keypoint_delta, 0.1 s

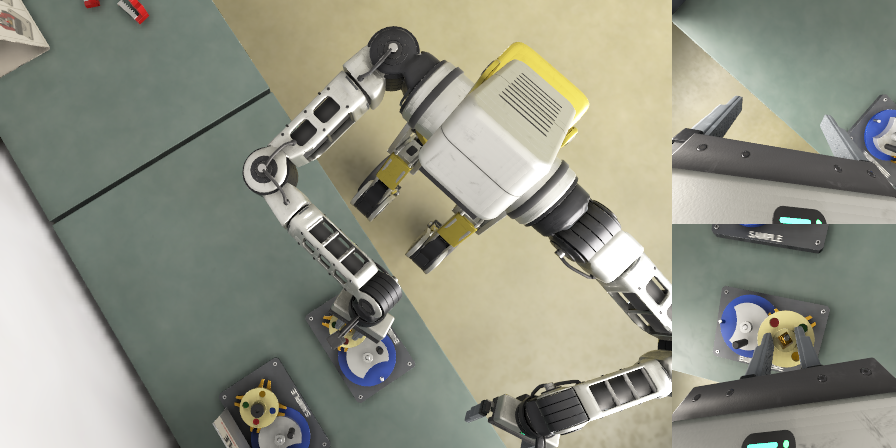R 36 1016 -85, -22 91 -35, -84 1 54, 31. L 329 992 -279, -20 90 -40, -89 0 45, 110. Base. Camera 1115, 1 99 13, 100 -1 0

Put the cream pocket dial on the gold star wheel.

R500505501474499516526499483 L500500500
